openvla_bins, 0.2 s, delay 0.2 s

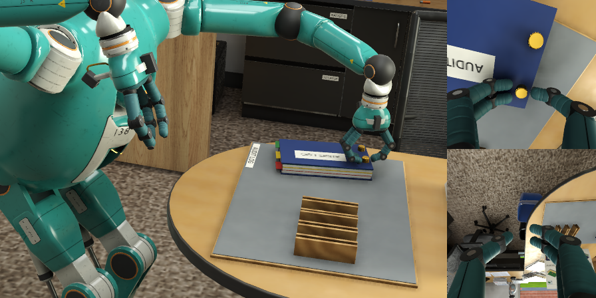R -118 -24 1241, 30 90 32, 18 -38 91, 27, tips 0 -23 146, 12 21 147, -12 21 147. L 346 30 1822, -6 91 40, 99 0 17, 25, tips 0 22 129, 12 -20 131, -12 -21 131. Base. Camera 1521, 6 -91 -40

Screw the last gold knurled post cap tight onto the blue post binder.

128 128 128 128 128 128 54 128 128 128 128 128 128 128 128 128 128 128 129 134 46 91 52 128 128 128 128 128 128 128 128 128 128 128 128
